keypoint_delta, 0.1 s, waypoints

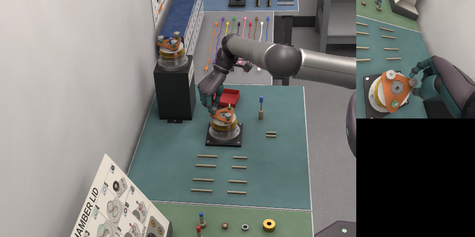R 39 1055 1460, 0 100 0, -78 0 -62, 9, tips 4 30 125, 27 63 126, 7 44 70, -10 42 62, -21 40 56. Base. Camera 1180, -5 60 80, 100 8 0

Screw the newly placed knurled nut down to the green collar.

R500499500495501495506501504t498506499i502495499m500500500r500500500l500500500 B500500500
